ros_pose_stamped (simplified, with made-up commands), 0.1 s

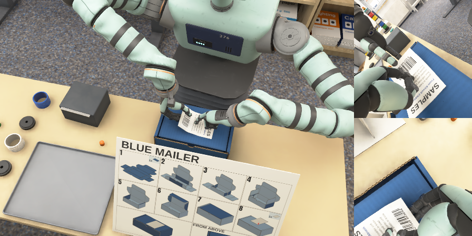R 427 -6 886, -17 74 -65, 12 -64 -76, 20, tips 13 23 104, 18 56 105, 4 56 105. L 428 84 859, 1 -4 -100, -10 99 -4, 0, tips 27 -65 79, 24 -92 102, 5 -34 54. Base. Camera 954 142 1717, -52 -17 -84, -33 94 2
right_pose: {position: {x: 0.4273, y: -0.0060, z: 0.8857}, orientation: {x: -0.903, y: -0.093, z: 0.052, w: 0.416}}
right_gripper: {position: 0.0203}
right_thumb: {thumb_x: 0.0130, thumb_y: 0.0231, thumb_z: 0.1041}
right_index: {index_x: 0.0176, index_y: 0.0560, index_z: 0.1053}
right_middle: {middle_x: 0.0040, middle_y: 0.0560, middle_z: 0.1048}
left_pose: {position: {x: 0.4282, y: 0.0842, z: 0.8593}, orientation: {x: -0.052, y: 0.998, z: -0.022, w: 0.002}}
left_gripper: {position: 0.0000}
left_thumb: {thumb_x: 0.0273, thumb_y: -0.0654, thumb_z: 0.0795}
left_index: {index_x: 0.0243, index_y: -0.0918, index_z: 0.1022}
left_middle: {middle_x: 0.0050, middle_y: -0.0338, middle_z: 0.0536}
base: {forward: 0.0000, left: 0.0000, turn_left: 0.000}

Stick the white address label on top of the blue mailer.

right_pose: {position: {x: 0.4270, y: -0.0055, z: 0.8858}, orientation: {x: -0.903, y: -0.093, z: 0.052, w: 0.416}}
right_gripper: {position: 0.0202}
right_index: {index_x: 0.0176, index_y: 0.0564, index_z: 0.1049}
right_middle: {middle_x: 0.0040, middle_y: 0.0565, middle_z: 0.1048}
left_pose: {position: {x: 0.4281, y: 0.0824, z: 0.8518}, orientation: {x: -0.052, y: 0.998, z: -0.024, w: 0.003}}
left_thumb: {thumb_x: 0.0272, thumb_y: -0.0654, thumb_z: 0.0794}
left_index: {index_x: 0.0242, index_y: -0.0918, index_z: 0.1023}
left_middle: {middle_x: 0.0049, middle_y: -0.0338, middle_z: 0.0535}
base: {forward: -0.0001, left: -0.0001, turn_left: 0.000}
